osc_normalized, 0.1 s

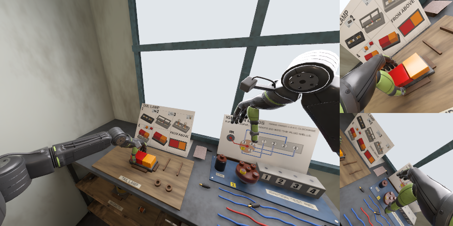R 455 -262 344, 0 0 -100, 100 0 0, 96, tips 15 -12 123, 21 106 124, 4 106 125, -13 107 122, -28 104 102. L 617 168 66, -1 0 -100, -89 45 1, 71, tips 15 -4 124, 21 -90 125, 4 -90 125, -12 -90 121, -27 -89 109. Base. Camera 116 -1 557, 91 -1 -41, -1 -100 0

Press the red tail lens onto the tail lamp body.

[0.000, 0.000, 0.000, 0.000, 0.000, 0.000, -1.00, 0.000, 0.000, 0.000, 0.000, 0.000, 0.000, 0.000, 0.000, 0.000, 0.000, 0.000, 0.000, 0.000, 0.000, 0.000, 0.000, 0.000, 0.000, 0.000, 0.000, 0.000, -0.47, 0.000, 0.000, 0.000, 0.000, 0.000, 0.000, 0.000, 0.000, 0.000, 0.000, 0.000, 0.000, 0.000, 0.000, 0.000, 0.000, 0.000, 0.000]
